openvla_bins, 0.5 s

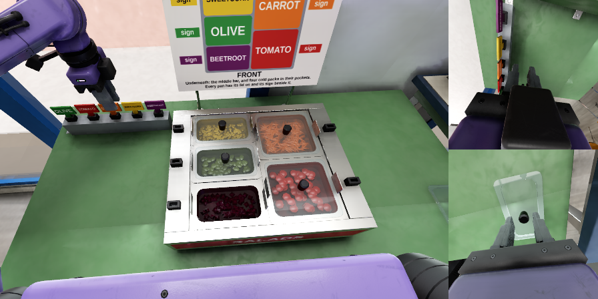R 640 149 535, 0 53 85, 100 -1 1, 40. L -291 -123 534, 0 52 85, 7 85 -52, 21. Base. Head -4 58. Camera 1360, 0 -53 -85

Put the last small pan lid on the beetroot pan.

129 134 138 128 128 128 108 128 128 128 128 128 128 57 128 128 128 128 128
